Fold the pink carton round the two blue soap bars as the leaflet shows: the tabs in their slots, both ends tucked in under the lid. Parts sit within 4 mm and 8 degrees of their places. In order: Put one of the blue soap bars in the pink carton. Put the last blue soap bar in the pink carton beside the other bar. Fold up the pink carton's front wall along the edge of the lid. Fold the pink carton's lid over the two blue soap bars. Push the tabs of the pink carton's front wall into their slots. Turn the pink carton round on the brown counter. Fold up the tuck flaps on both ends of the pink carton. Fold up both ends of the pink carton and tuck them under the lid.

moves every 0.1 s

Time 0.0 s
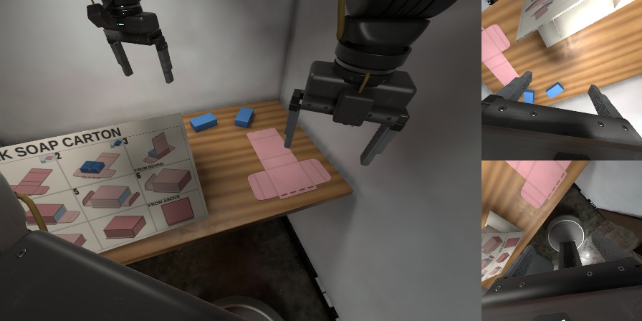C548 R535557306500600500595500468110e589482273 L443555369500600500405500532110e410485315 E519548

hold
E509498
E532492
E565484
E600476
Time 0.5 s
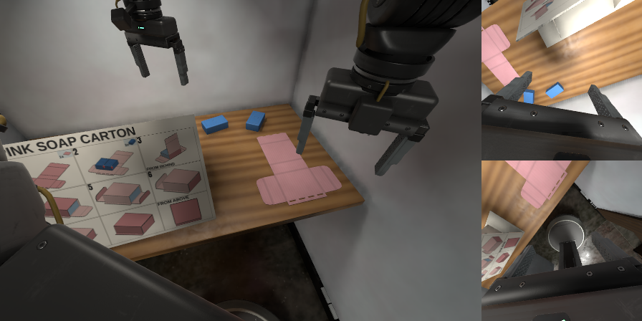C547 R540557304500600500593500462110e592483267 L452555372500600500407500538110e416485320 E522547

E626470
E640467
E638467
E622471
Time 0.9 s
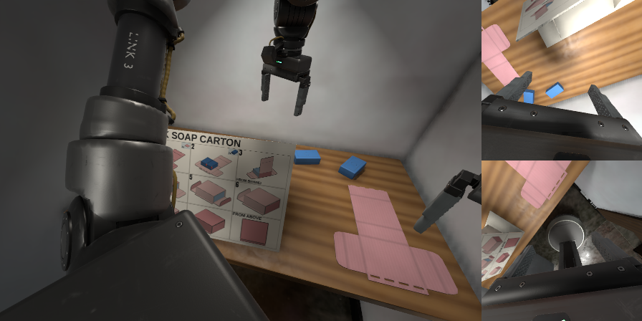C540 R571560274500600500562500422110e599485216 L527558376500600500438500578110e471488348 E552540

E593478
E556487
hold
hold
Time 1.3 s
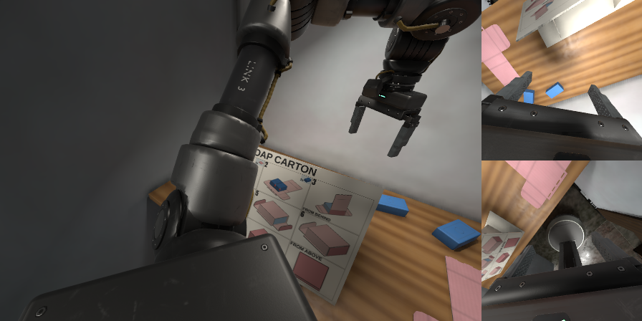C535 R583562243500600500529500404110e587488180 L581560355500600500471500596110e518490350 E573535

hold
hold
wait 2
E497501
E481506
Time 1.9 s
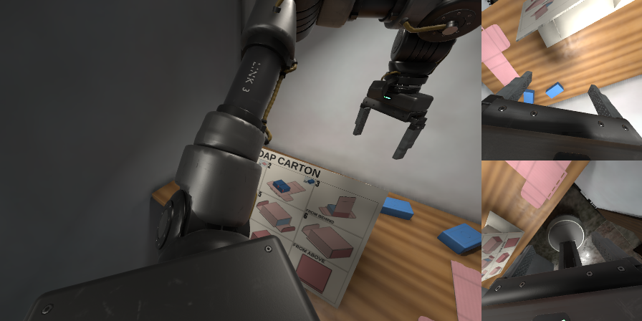C535 R583562242500600500528500404110e587488179 L583560354500600500472500596110e520490350 E574535

E451514
E416524
E385534
E366540
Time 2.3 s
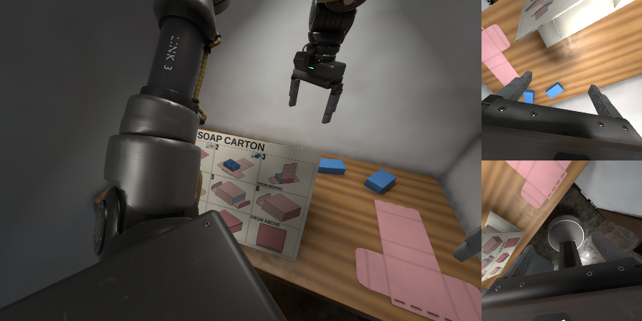C541 R573560270500600500558500419110e598485211 L535558375500600500442500581110e477488350 E555540

E360541
E370538
E395531
E432520
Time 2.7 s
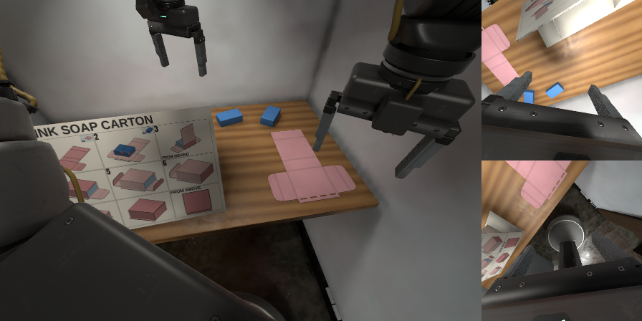C549 R542556302500600500591500459110e593482264 L457554374500600500409500541110e419484324 E525549

hold
hold
hold
hold
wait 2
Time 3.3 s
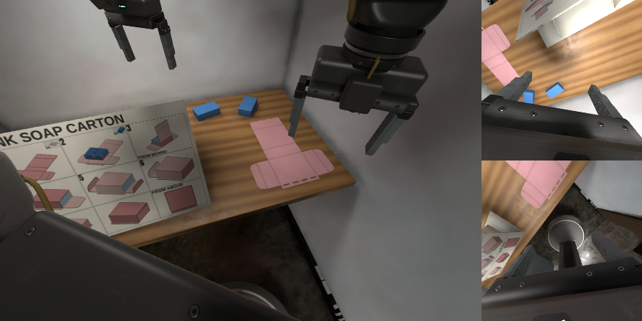C551 R536556306500600500594500466110e590481272 L445554371500600500406500534110e412484317 E520550

hold
R500497500e500497500 L500497500e500497500
R500490500e500490500 L500490500e500490500
R500481500e500482500 L500481500e500482500
R500474499e499476499 L500474499e501476499
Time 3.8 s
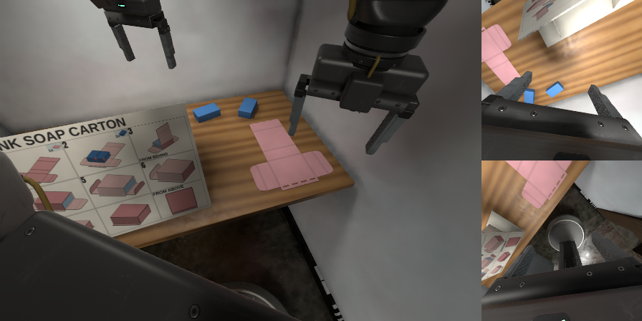C551 R536556306500600500594500466110e590480271 L445554371500600500406500534110e412483317 E520550

R500471499e499474497 L500471499e503474498
R500474499e499475498 L500473499e502475499
R500476500e500476499 L501476500e501476500
R500477500e500477500 L501478500e500477501
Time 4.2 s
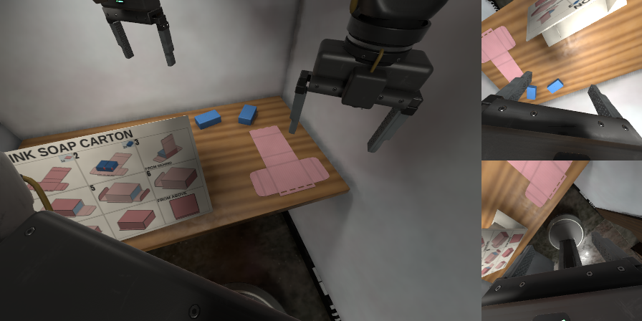C551 R536554306500600500594500466110e589481271 L445552371500600500406500534110e413483317 E520550

R500477501e500477501 L500478500e500477500
R500477500e500477500 L500477500e500477500
R500479500e501478501 L500478500e499478501
R500484500e502481503 L500484500e497481502
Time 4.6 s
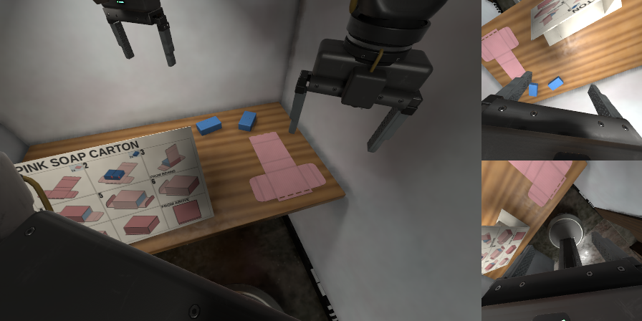C551 R536554306500600500594500466110e589481271 L445552371500600500406500534110e413483317 E520550

Le496490502
hold
hold
hold
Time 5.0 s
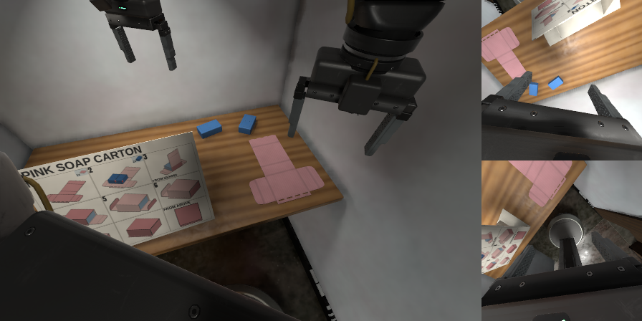C551 R536556306500600500594500466110e590482272 L445554371500600500406500534110e412484317 E520550

hold
hold
hold
L498498500
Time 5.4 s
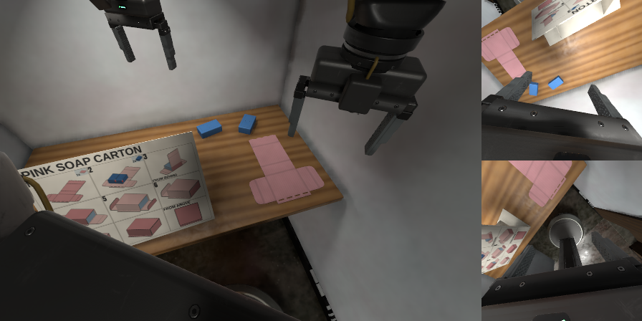C551 R536556306500600500594500466110e590482272 L445554371500600500406500534110e412484317 E520550

L495497500501500499500
L491494499
L487493498502499498500
L483491498502498498500
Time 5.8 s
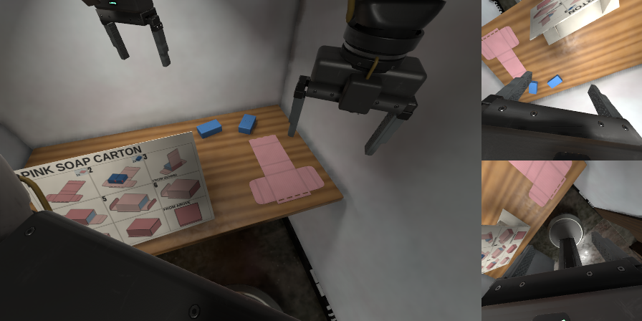C551 R536556306500600500594500466110e590482272 L442552370502600501406501534110e409484315 E520550

L480491498503498497500e482497485
L477490497503499497500e481496482
L474489495504499496500e476498480
L472488494504499496500e473500479
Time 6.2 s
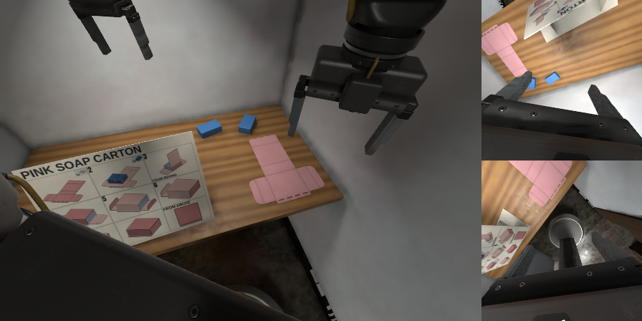C551 R536556306500600500594500466110e590481272 L432548369507600507405504531110e401482309 E520550

L470489493504499495500e470502477
R500500499 L469491491504499494500e469504475
L468493490504499493500e467508473
L468495489505499493500e465511472
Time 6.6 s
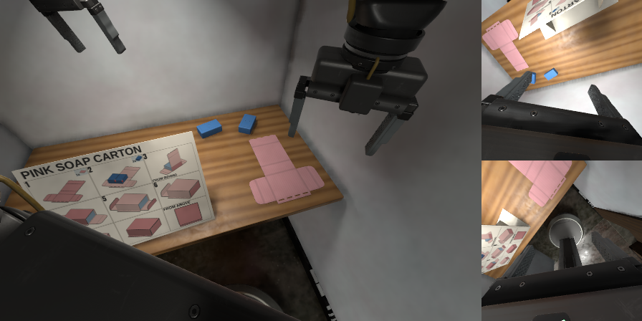C551 R536556306500600500594500466110e590482272 L422545366514598512405510531110e389484299 E520550

L469497488505500492500e464514472
L471501486505501491500e464518472
L473504486505502490500e464523473
L477508487505503490500e465528475
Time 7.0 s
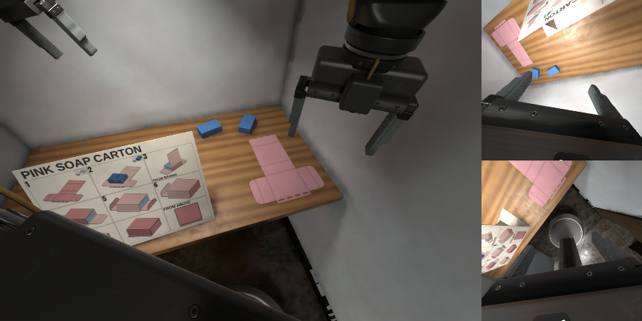C551 R536556306500600500594500466110e590482272 L409545360528594519408521533110e374491288 E520550

L481511488505505489500e466532477
L488514488506506488500e468536480
L494516490506508487500e470540483
L500517492506509487500e473542489
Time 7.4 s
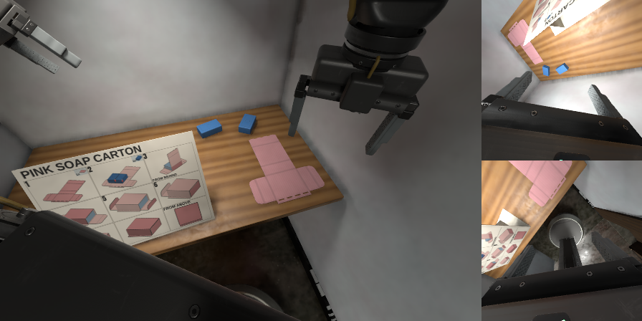C551 R536556306500600500594500466110e590481272 L404550356545586524416532544110e361505280 E520550

L507519494506511487500e476545494
L515520496507512487500e480548500
L522521498507513488500
L529521500506514488500
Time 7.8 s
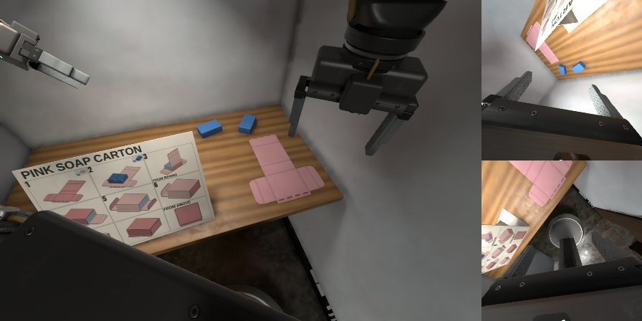C551 R536556306500600500594500466110e590482272 L411559355563574522431541560110e353524279 E520550

L537521500506516488500e495548520
L544520501506517489500e500548528
L551518501506519490500e506545535
L557514500506520491500e513537540
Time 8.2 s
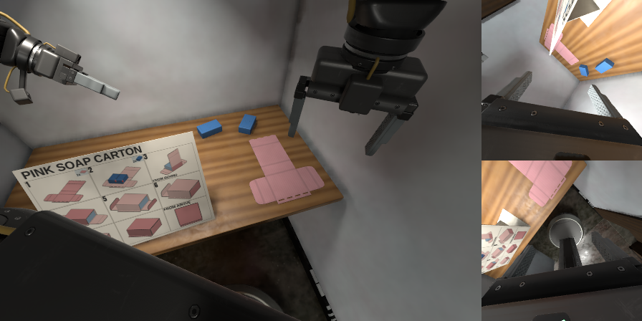C551 R536556306500600500594500466110e590482272 L426565355576564513451544575110e353543290 E520550

L562512498506521493500e518531543
L565506495506522495500e524521546
L567503492507523496500e528513549
L567500488508524498500e533506550
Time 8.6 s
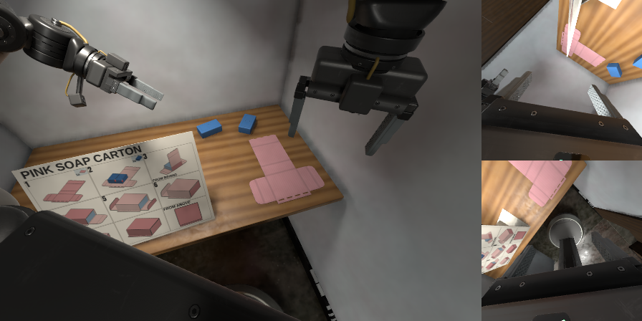C551 R536556306500600500594500466110e590482272 L450569354582557494478540589110e361552307 E520550

L568498484508525501500e539497551
Re500501500 L562499482509523503500e541488547
L556498479509523505500e543480542
L551498478510522507500e544472538
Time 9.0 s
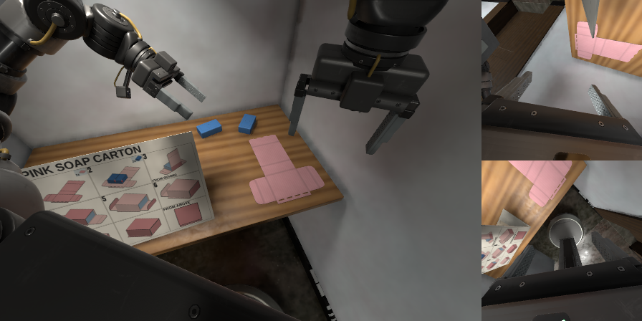C551 R536556306500600500594500466110e590481271 L477568346573563473512527595110e377548326 E520550

L544501477510521509500e545468533
L538500478511519511500e545462527
L532501480512518512500e544457520
L525503482513516513500e543454513
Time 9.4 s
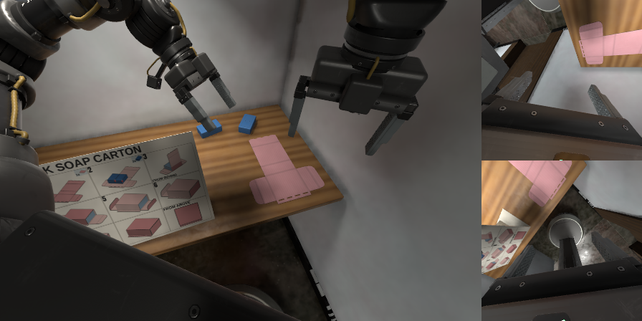C551 R536556306500600500594500466110e590482272 L491569338557575467531518593110e395534337 E520550

L519502485512515513500e540454507
L513502488512513513500e538453502
L508502492512511513500e536455498
L504501495513510513500e533456494
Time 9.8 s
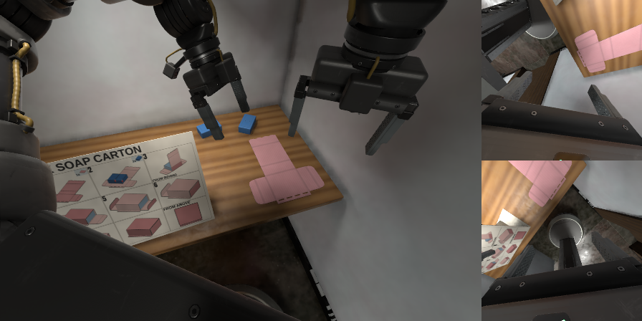C551 R536556306500600500594500466110e590482272 L497570334534590473547509588110e410516339 E520550

R500500500 L501501498512508513500e531459490
L499500500512507513500e529461487
L497499502511505512500e526465486
L495497503510505511500e523468485
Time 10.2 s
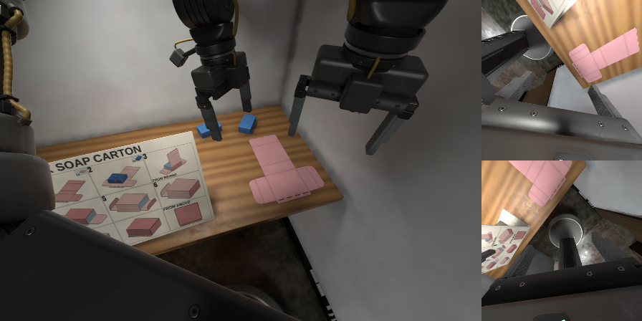C551 R536556306500600500594500466110e590481272 L496570334518597484553504585110e421501335 E520550

L494497504509503510500e519472485
L493496504508503508500e516475485
L494496504507502507500e514479487
L495496504506502506500e512484489
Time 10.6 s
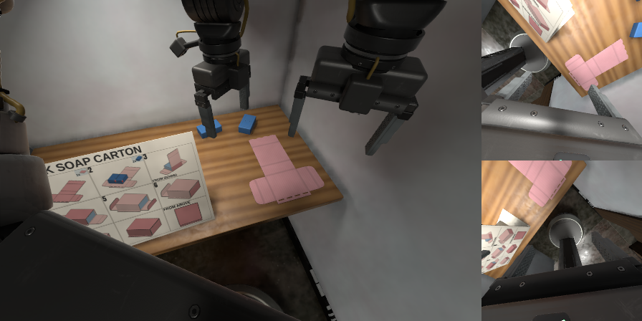C551 R536556306500600500594500466110e590482272 L494569335506600494556501583110e428491329 E520550

L496497503505501505500e510488490
L497498503504500504500e507491492
L498498501e504494495
L498499501501500501500
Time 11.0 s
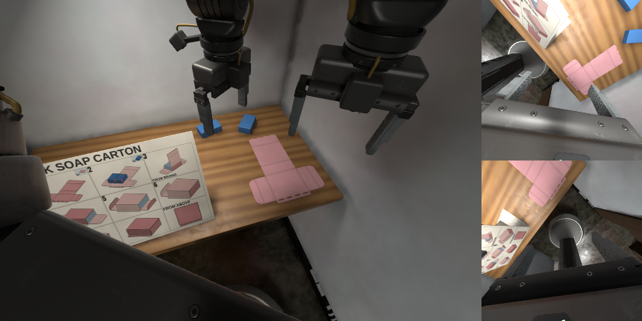C551 R536556306500600500594500466110e590481272 L493568336500600500557500582110e431487326 E520550

L499500500
hold
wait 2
B500500501
B500500507
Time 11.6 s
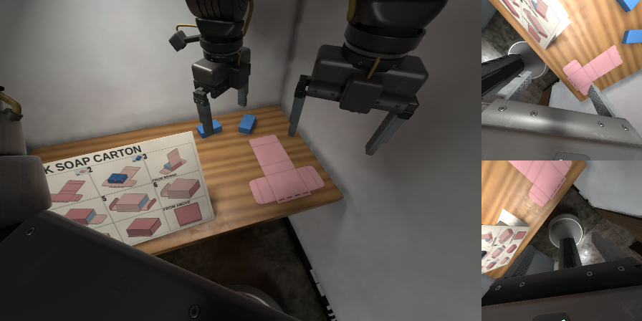C551 R536556306500600500594500466110e590481272 L492568336500600500557500582110e431487326 E520550

B500500516
B500500526
L498500500 B500500536
R498500500 B500500545
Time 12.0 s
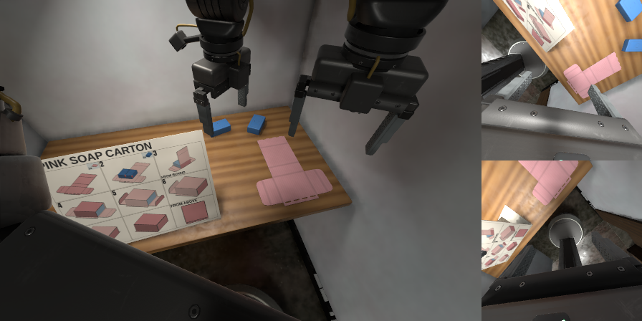C551 R536556306500600500594500466110e590481272 L492568336500600500557500582110e431487326 E520550

B500500553
B500500560
L499500500 B500500567
R499499500 B500500574
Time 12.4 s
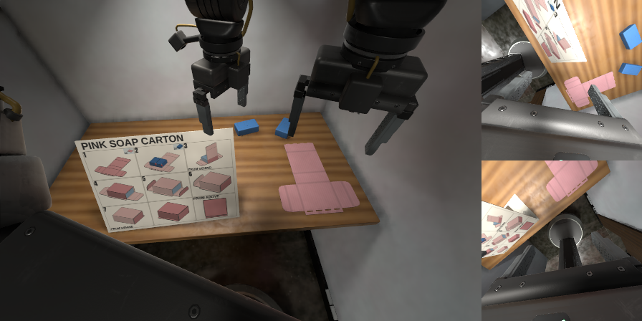C551 R536556306500600500594500466110e588482274 L492568336500600500557500582110e428487324 E520550

B500500577
R499500500 B500500582
L499499499 B500500584
B500500586
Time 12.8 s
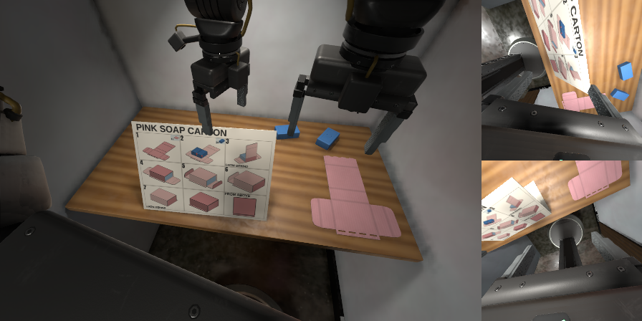C551 R536556306500600500594500466110e590482272 L492568336500600500557500582110e430487326 E520550

B500500586
B500500585
B500500583
B500500581
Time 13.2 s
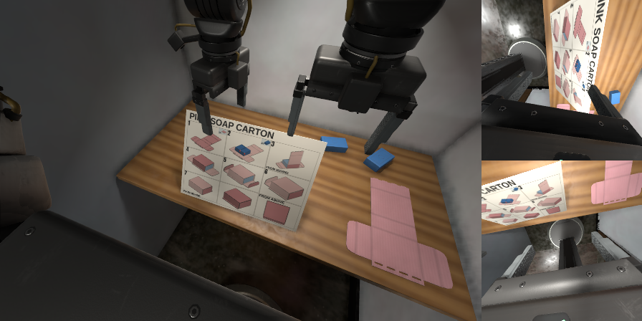C551 R536556306500600500594500466110e590482272 L492568336500600500557500582110e430487326 E520550

B500500575
B500500571
B500500564
B500500558
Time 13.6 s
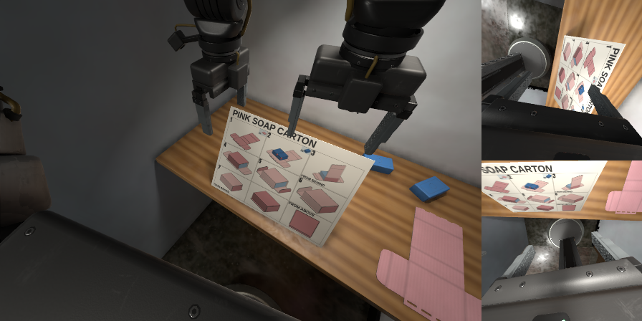C551 R536556306500600500594500466110e590482272 L492568336500600500557500582110e430487326 E520550

L501500500 B500500550
L501500500 B500500541
B500500533
R502500499 B500500522
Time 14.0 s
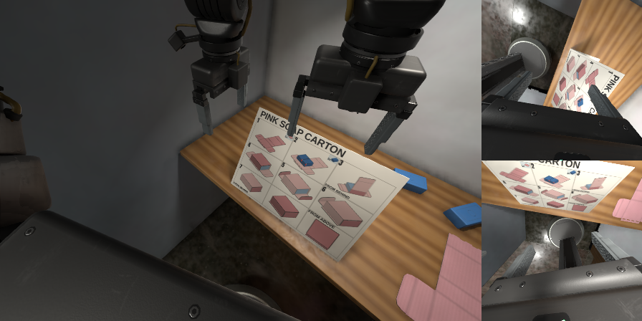C551 R536556306500600500594500466110e589481273 L492568336500600500557500582110e430487325 E520550

L502500499 B500500512
B503500504
B514500501
L501500501 B529500500
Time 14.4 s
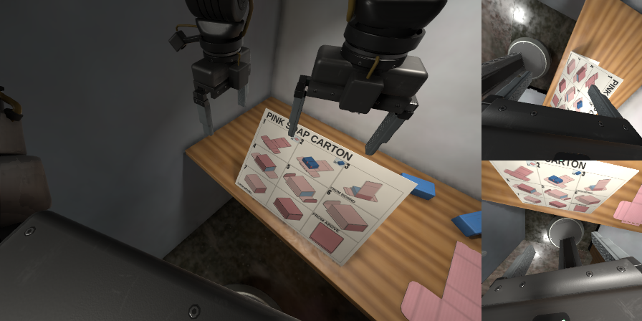C551 R536556306500600500594500466110e590482274 L492568336500600500557500582110e431487328 E520550

B544500500
B553500500
B558500501
B555500501
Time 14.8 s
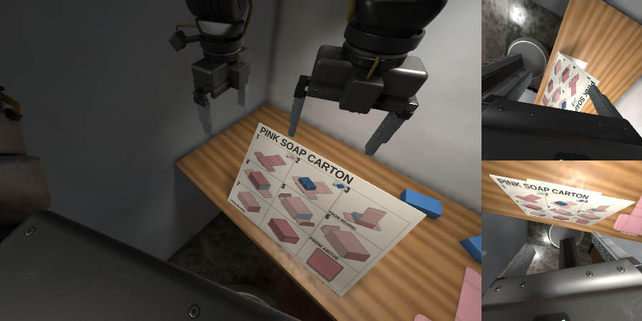C551 R536556306500600500594500466110e591482274 L492568336500600500557500582110e432487328 E520550

B548500501
B534500500
B518500500
B505500498
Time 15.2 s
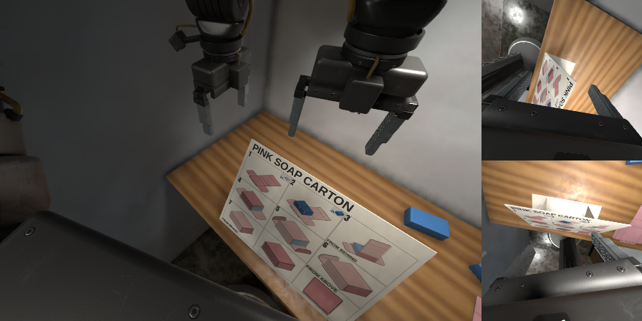C551 R536556306500600499594500466110e589481270 L492568336500600499557501582110e430487324 E520550

B500500492
R499498496 B499500484
B500500476
L503501503 B500500469
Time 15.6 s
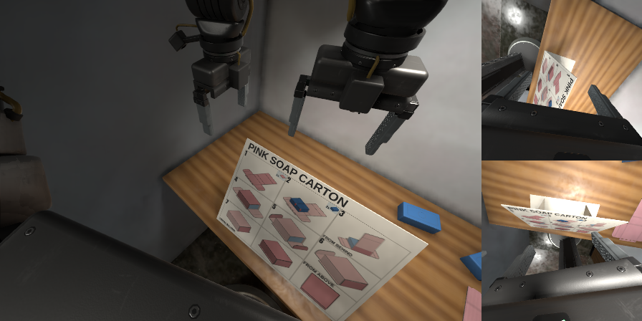C551 R536556306500600500594500466110e591482272 L492568336500600500557500582110e432487327 E520550

B500500462
R501500499 B500500455
B500500448
L501499498 B499500442
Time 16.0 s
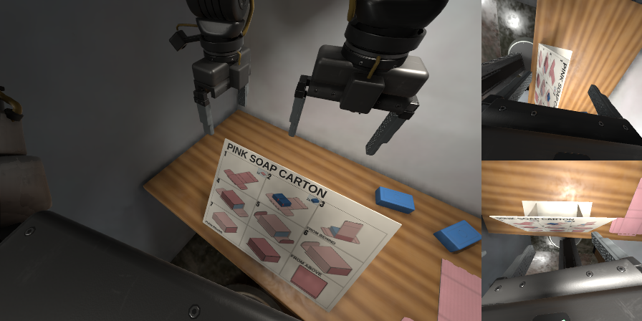C551 R536556306500600500594500466110e590482272 L493568336500600500557500582110e431487326 E520550

R501500500 B499500436
B500500432
B501500426
B500500422
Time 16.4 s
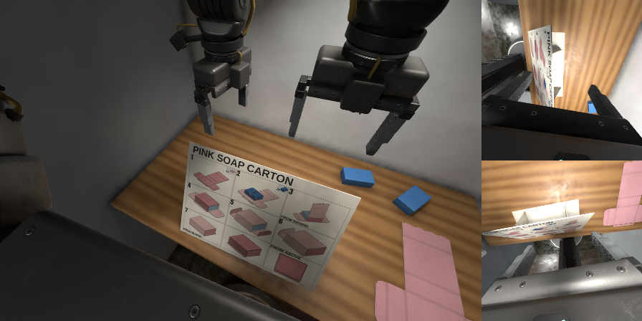C551 R537556306500600500594500466110e590482272 L493568336500600500557500582110e431487326 E520550

R501500499 B500500420
L500500499500501500500 B500500415
B500500413
L501500500 B500500412
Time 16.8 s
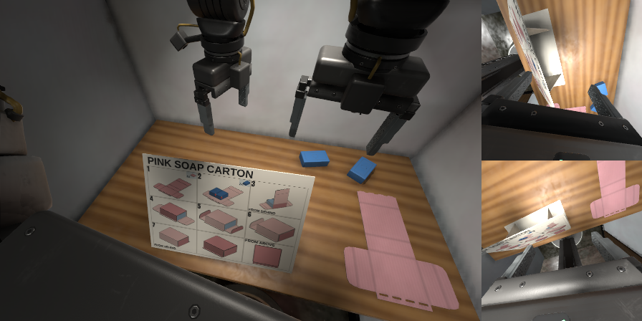C551 R537556306500600500594500466110e590482272 L493568336500600500558500582110e431487326 E520550

B500500413
B500500411
R500499499 B500500410
B500500413
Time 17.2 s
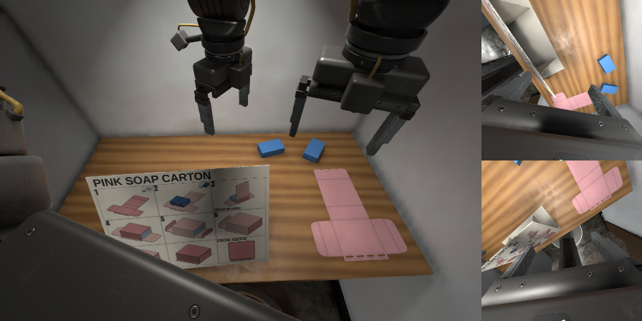C551 R537556306500600500594500466110e590482272 L493568336500600500558500582110e431487326 E520550

B500500414
B500500417
B500500421
B500500424
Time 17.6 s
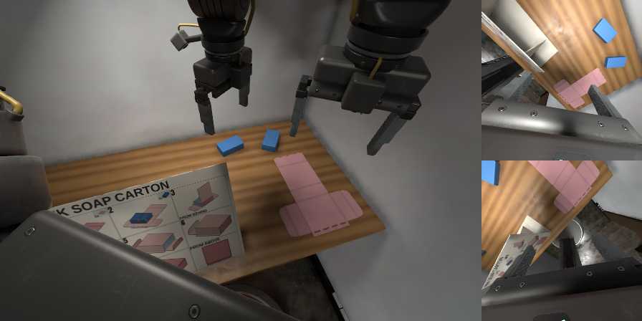C551 R537556306500600500594500466110e592481269 L493568336500600500558500582110e434487328 E520550

B500500428
B500500434
R499500500 B500500439
L499500500 B500500445
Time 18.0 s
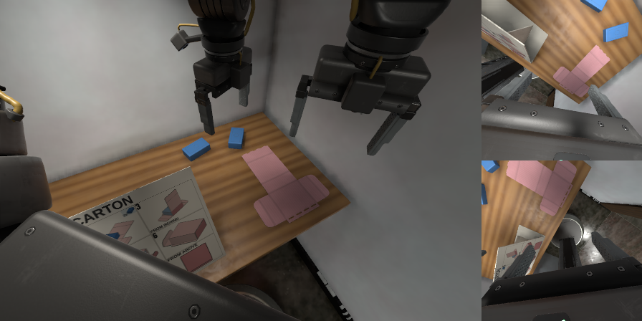C551 R537556306500600500594500466110e590481272 L493568336500600500558500582110e431487326 E520550

B500500451
L498500500 B500500457
B500500465
R499500500 B500500472
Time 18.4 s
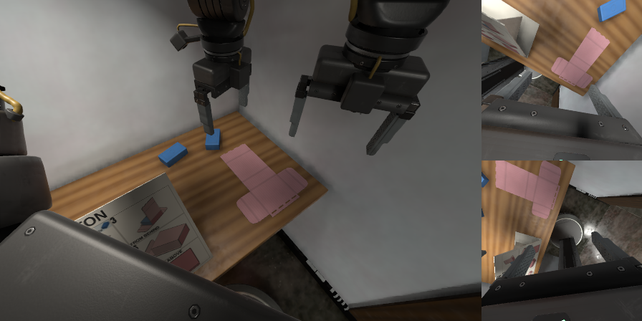C551 R537556306500600500594500466110e590482272 L493568336500600500558500582110e431487326 E520550

L499500500500499500500 B500500479
B500500487
L498500500
R499500500
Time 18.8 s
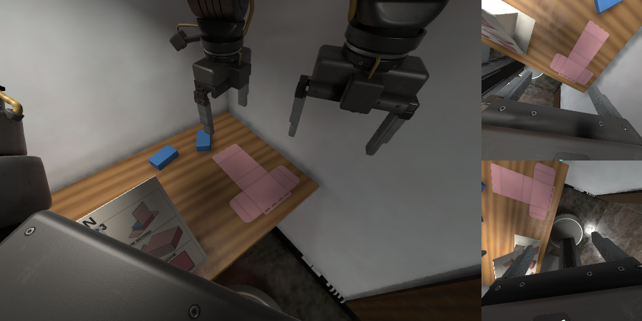C551 R536556306500600500594500466110e590482272 L492568336500600500557500582110e431487326 E520550

hold
hold
hold
hold
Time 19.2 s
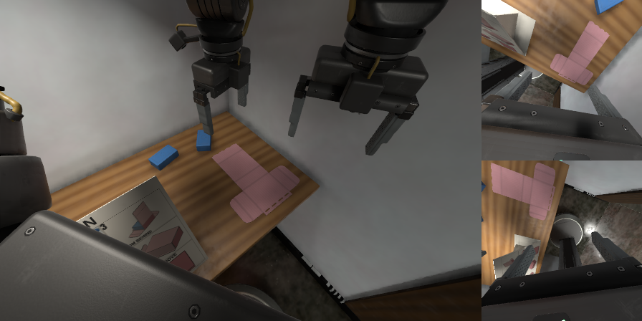C551 R536556306500600500594500466110e590482272 L492568336500600500557500582110e431487326 E520550

R513494495500506500460e509492486 L486514508501500501500
R526488490500512500460e516484471 L471528517502500502500
R534483487500516500460e520479460 L462537522502500503500
R534483487500516500460e520484463 L463536522502500503500
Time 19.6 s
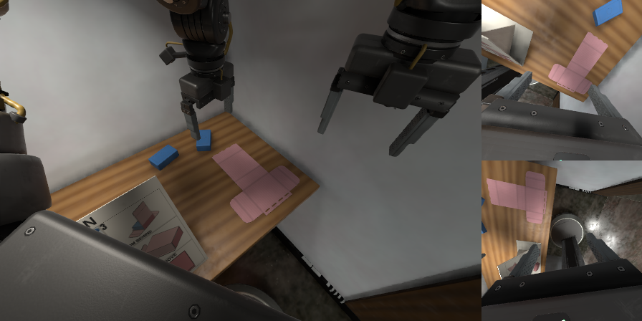C551 R546551302500600500588500452085e595477263 L482578343497600502557500582110e425492329 E520550

R534482488500516500460e521490469 L463535522502500503500
R535482488500516500460e519491468 L462536522503500504500
R535483488500516500460e514490466 L462536523503500504500
R531484488500515500473e512492469 L462536523503500503500
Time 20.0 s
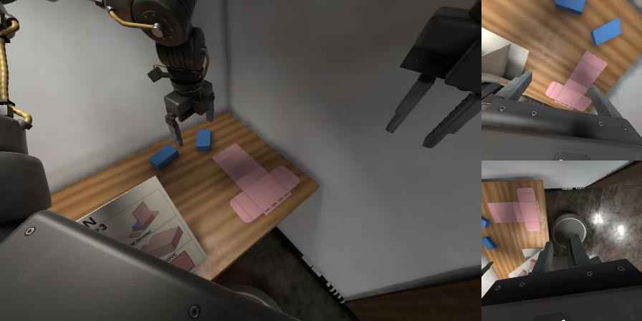C551 R560545298499600500575501434027e602472250 L467593352492600505557500582110e417501333 E520550

R520489491500510500500 L462536524503500503500
L463535523503501503500
R501500500 L463536523502501503500
L462537524502500503500
